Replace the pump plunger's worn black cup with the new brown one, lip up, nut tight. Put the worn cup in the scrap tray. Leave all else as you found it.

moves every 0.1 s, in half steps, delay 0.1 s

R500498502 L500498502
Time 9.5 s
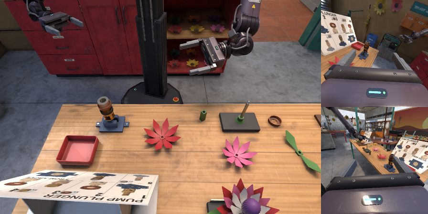C551 R404600438583507445446487417110e351529529 L521607387403507478477475594110e587531454

B502502505
B506508517
R502500500 B512516532
B518524546
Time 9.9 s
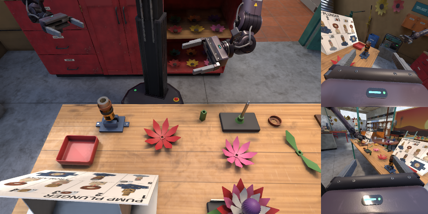C551 R409600432586506449450487414110e352529518 L528606387404507473472475593110e592531456

B522530558
B524533565
B525534568
B524534566
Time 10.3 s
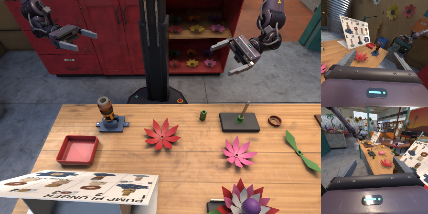C551 R436600405594507467468487406110e361529480 L561607384411507455455474585110e609531465

B521531560
B518526551
B514519538
B509511523
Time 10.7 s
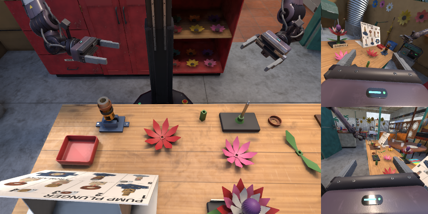C551 R461599389598507482483487402110e375528451 L588607388419507441442474577110e622531475

hold
hold
hold
hold
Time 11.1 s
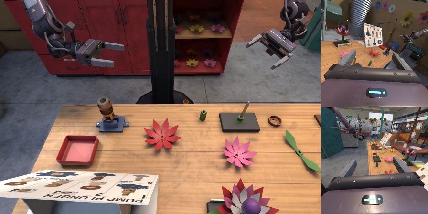C551 R461600388598507483484487402110e376528449 L589606389420507440441475577110e623531476

hold
hold
hold
hold
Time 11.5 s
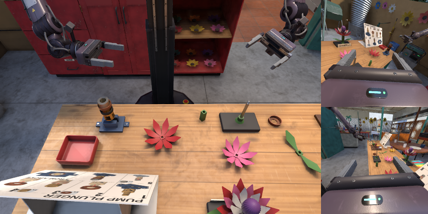C551 R463600387598507483485487402110e376529448 L590607388420507440441475576110e623531476

hold
hold
R500502502 L500500502
R500512502e500514498 L500512502e500514498
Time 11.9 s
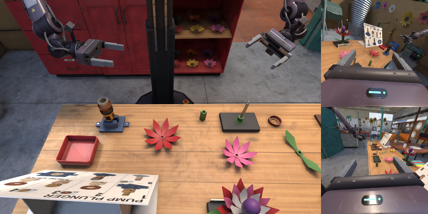C551 R462600388598507483484487402110e376529448 L589607389420507440441475576110e623531476

R500528502e500530500 L500528502e500530500
R500540502e500542500 L500540500e500542500
R500542502e500544500 L500542502e500544498
R500534502e500538500 L500536502e500538500
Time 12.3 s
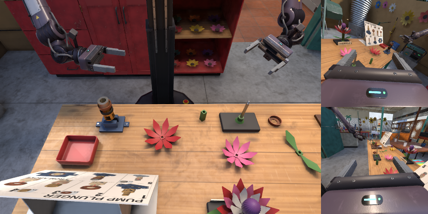C551 R462608388598507483484487402110e376537448 L590615389420507440441475576110e623540476

R500520502e500524500 L500520502e500524500
hold
hold
hold
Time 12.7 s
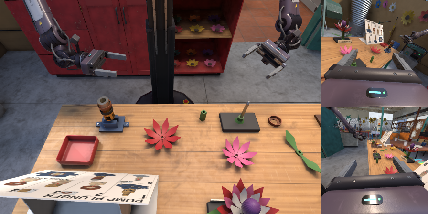C551 R462611388598507483484487402110e376540448 L590618389420507440441475576110e623542476

hold
R498500500502504500460
R498500500508508502460
R496500499516516501460
R495500495522522501500
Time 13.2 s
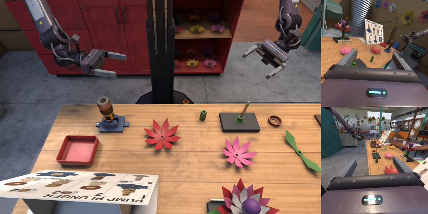C551 R462611387597509479480491402110e376539451 L590618389420507440441475576110e623542476

R495502495524526501500
R495502493524526503460
R493502492524526503468
R492504490526528504500
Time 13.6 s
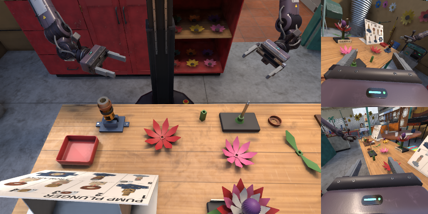C551 R461611385592516463462508408066e374535455 L590618389420507440441475576110e623542476

R492504490526528502500
R492502492524528501500
R493502492524526503500
R492504490526526504500
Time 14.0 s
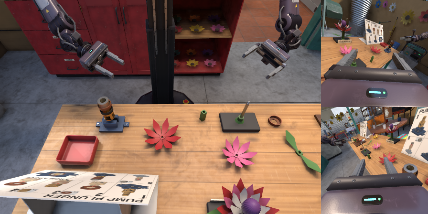C551 R459612383582526449443525422055e373531456 L590618389420507440441475576110e623542476

R490504488526526504500
R492504490524526503500
R490506490526526504500
R490506488525526506500
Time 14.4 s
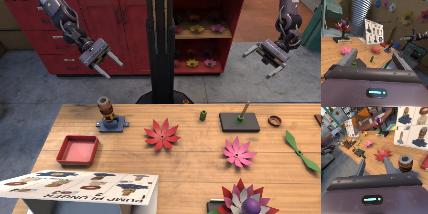C551 R458613380570540440428537441055e372528456 L590618389420507440441475576110e623542476

R488506487525526506500
R487506487527524506500
R489506485527524508500
R489506483527524508500
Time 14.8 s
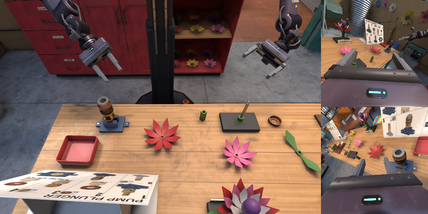C551 R455615376556555438417543464055e372527454 L590618389420507440441475576110e623542476

R487508485527524506500
R487506483527524506500
R487506483527524508500
R485506482527524508500
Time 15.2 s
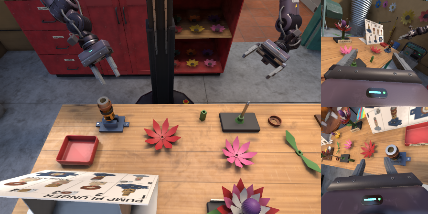C551 R453617372541571442411543490055e372530453 L590618389420507440441475576110e623542476

R486506481527524506500
R488508481527524506500
R487508483527524506500
R487506485527524506500
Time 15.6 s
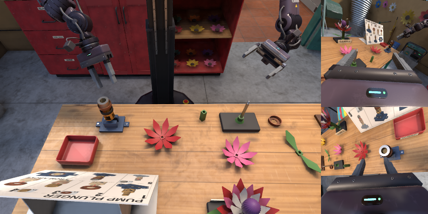C551 R450619368527583452409538516055e376540449 L590618389420507440441475576110e623542476

R487506485529524508500
R488508487529524508500
R488508489527524506500
R490508492527524506500e543534434
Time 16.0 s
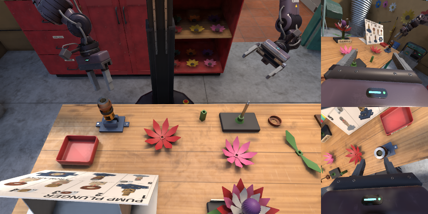C551 R448620364515593466412528539055e385552439 L590618389420507440441475576110e623542476

R491506494529524506500e538512422
R491508494529524506500e532496419
R492512492529524506500e529478416
R492516492527524508500e520458416
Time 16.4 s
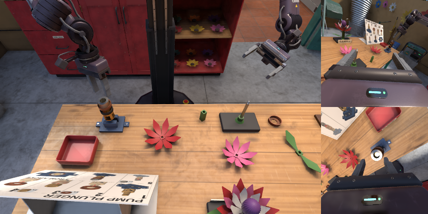C551 R446622362506599485421513560055e392551422 L590618389420507440441475576110e623542476

R493514496521520507500e517456432
R494510501516514503500e514470454
R495506503508508502500e510484475
hold
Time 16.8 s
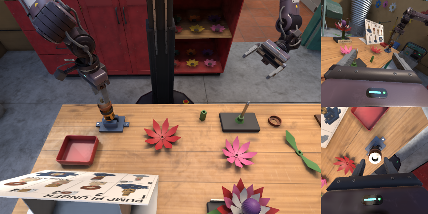C551 R445625360500600500429500571055e394544412 L590618388420507440441475576110e623542476

hold
hold
hold
hold
R500514502e503498495 L498498502
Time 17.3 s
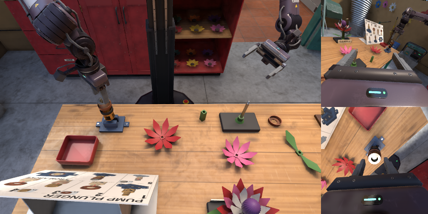C551 R445625360500600500430500571055e394544412 L590618389420507440441475576110e623542476

R499530504e504494491
R497532503e505492489
R498526502e504492491
R498514502
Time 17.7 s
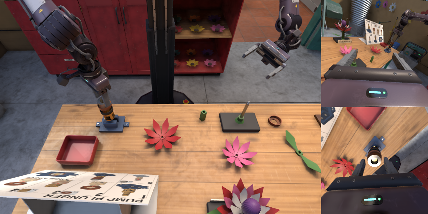C551 R445631361500600500430500571055e395542411 L590618389420507440441475576110e623542476

R500504502
hold
R499500504500500500460
R497498503500500500460
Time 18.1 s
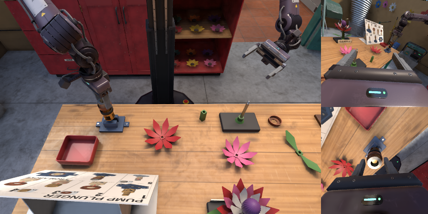C551 R445633361500600500430500571055e395542411 L590618389420507440441475576110e623542476

R498498502500500500460
R498498502500500500460
R498500502500500500460
hold
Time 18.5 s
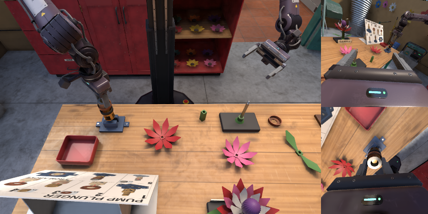C551 R445633361500600500430500571040e395542411 L590618389420507440441475576110e623542476

hold
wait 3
R500500502500456500500
R500498502500412500500
R500498502500396500500
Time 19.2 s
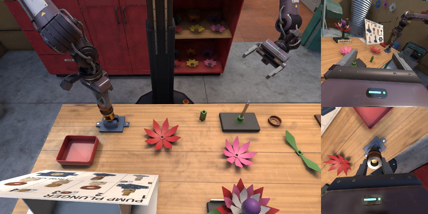C551 R445633361500600500410500544040e395541410 L590618389420507440441475576110e623542476

R500498502500396500500
R500498502500398500500
R500498502500398500500
R500498502500396500500
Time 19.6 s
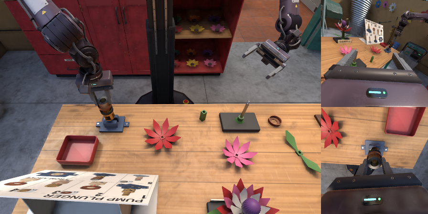C551 R445632361500600500405500467040e394538408 L590618389420507440441475576110e623542476

R500498502500396500500
R500498502500396500500
R500498502500396500500
R500498502500396500500
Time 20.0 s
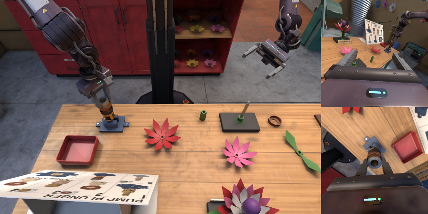C551 R445632361500600500458500409040e394535407 L590618389420507440441475576110e623542476

R500498502500398500500
R500498502500396500500e505480485
R500498502500402500514
R500498502500440500510
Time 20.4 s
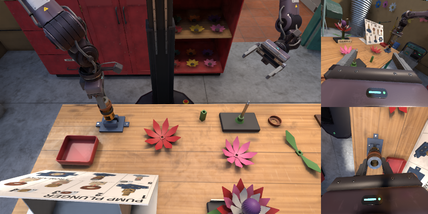C551 R445632361500600500533500406040e394531405 L590618389420507440441475576110e623542476

hold
hold
hold
hold
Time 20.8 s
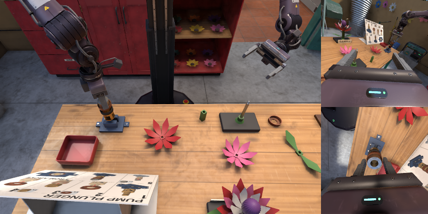C551 R445632361500600500541500409050e394531405 L590618389420507440441475576110e623542476

hold
R498500502
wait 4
R497498503
hold
hold
hold
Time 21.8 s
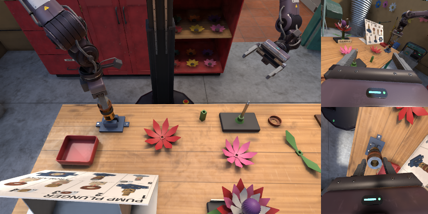C551 R445632361500600500541500409050e394531405 L590618389420507440441475576110e623542476

R498500502500546500500
R498500502500592500500
R497500503500608500500
R497498503500608500500
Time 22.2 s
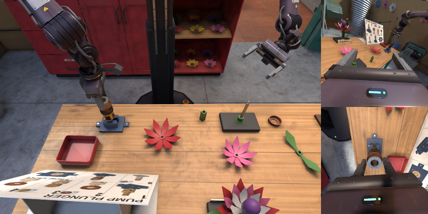C551 R445632361500600500487500401050e394534406 L590618389420507440441475576110e623542476

R497498503500608500500
R500500502500608500500
R500500502500608500500
R498500502500608500500
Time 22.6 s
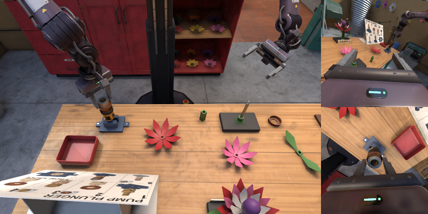C551 R445632361500600500418500443050e394537408 L590618389420507440441475576110e623542476

R498500502500610500500
R500498502500608500500
R499498504500608500500
R497500503500610500500
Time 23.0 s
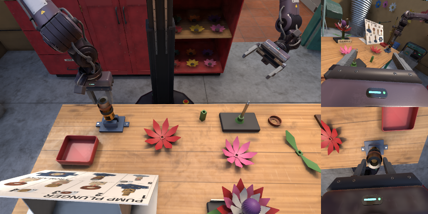C551 R445632361500600500403500523050e394541410 L590618389420507440441475576110e623542476

R498500502500608502500e504510501
R500500502500608500500e504498493
R500498500500608500500
R498498502500610500500e504502499
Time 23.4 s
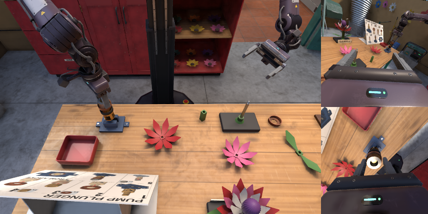C551 R445632361500600500452500588050e394542410 L590618389420507440441475576110e623542476

R499500504500610500500e503496497
R498498502500608500500
R498500502500608500500e503502497
R500500502500608500500e503498495
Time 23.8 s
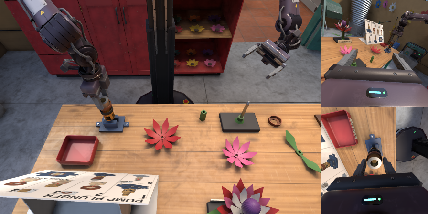C551 R445632361500600500533500594050e394541410 L590618389420507440441475576110e623542476

R500498502500608500500
R499498504500608500500e503500497
R498500502500608500500
R498498500500608500500e502502498
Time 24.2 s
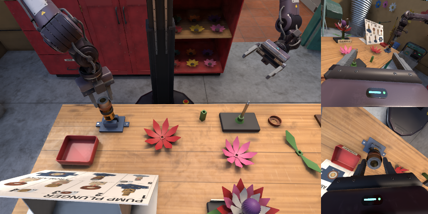C551 R445632361500600500592500539050e394542410 L590618389420507440441475576110e623542476

R497500503500610500500e503496495
R498498502500610500500
R500498502500608500500
R500500502500600500481
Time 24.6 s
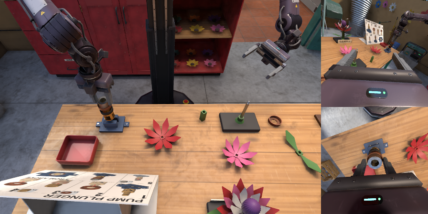C551 R445632361500600500591500458050e395543411 L590618389420507440441475576110e623542476

R497500503500562500500
R498500502500522500500
hold
R498498502500492500500
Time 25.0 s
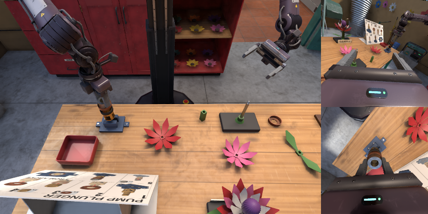C551 R445632361500600500575500434040e395544411 L590618389420507440441475576110e623542476

R497498503500452500500
R497498503500412500500e499482487
R497498503500394498500
R497498503500392498500
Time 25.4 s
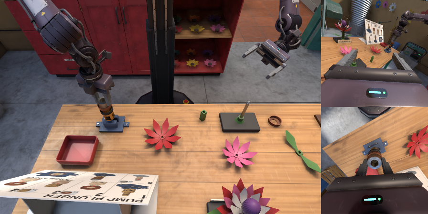C551 R445632361500600500599500484040e394541410 L590618389420507440441475576110e623542476

R497498503500392498500
R498498502500390498500
R498498502500390498500
R497498503500392498500e500482490
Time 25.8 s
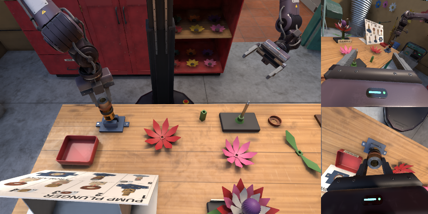C551 R445632361500600500578500563040e394539408 L590618389420507440441475576110e623542476

R497498503500392498500
R497498503500392498500
R499498504500392498500
R499498504500390500500
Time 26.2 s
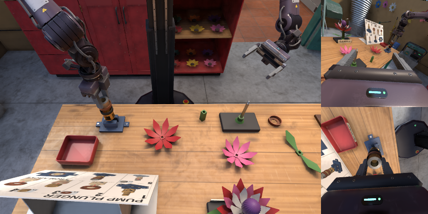C551 R445632361500600500506500600040e394535407 L590618388420507440441475576110e623542476

R499498504500390500500e503482486
R499498504500392500500
R499498504500392500500
R499498504500392500500
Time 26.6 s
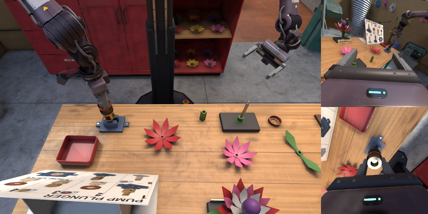C551 R445632360500600500430500571040e394532405 L590618388420507440441475576110e623542476

R497498503500390500500
R497498503500390500500
R497498503500392500500e507480487
R497498503500392500500
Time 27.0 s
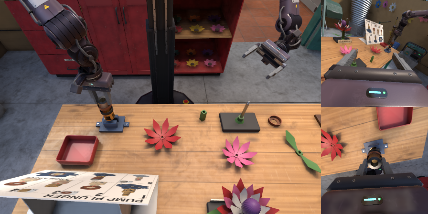C551 R445632360500600500400500496040e394528403 L590618389420507440441475576110e623542476

R497498503500390500500
R497498503500390500500
R497498503500392500500
R497498503500392500500e509478486
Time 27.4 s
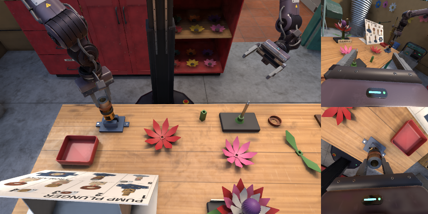C551 R445632361500600500436500423040e395524401 L590618389420507440441475576110e623542476

R497498503500390500500
R497498503500390500500
R497498503500392500500
R497498503500400500515
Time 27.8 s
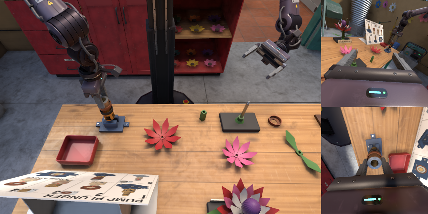C551 R445632361500600500514500401040e397520399 L590618388420507440441475576110e623542476

R497498503500438500510
R497498503500478500500
hold
hold
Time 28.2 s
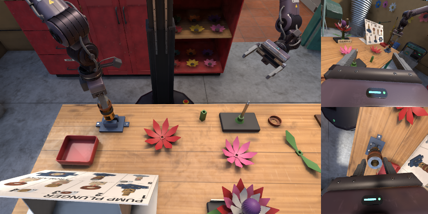C551 R445632361500600500541500409050e397518398 L590618389420507440441475576110e623542476

hold
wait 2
R498500502500546500500
R498500502500592500500
R498500502500608500500
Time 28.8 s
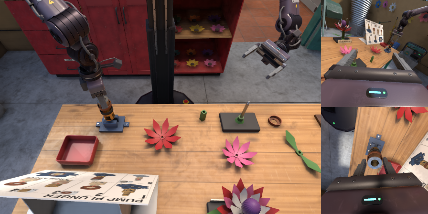C551 R445632361500600500518500402050e397520399 L590618389420507440441475576110e623542476

R498498502500610500500e497516505
R500498502500610500500
R500498502500608500500
R498500502500608500500
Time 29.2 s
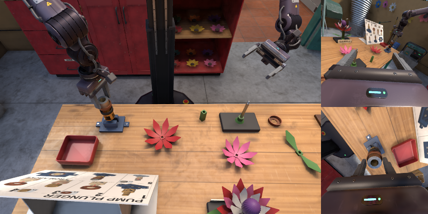C551 R445632361500600500439500421050e395524401 L590618389420507440441475576110e623542476

R498500502500608500500
R500500502500608500500
R498500502500608502500e501514504
R498498502500608502500
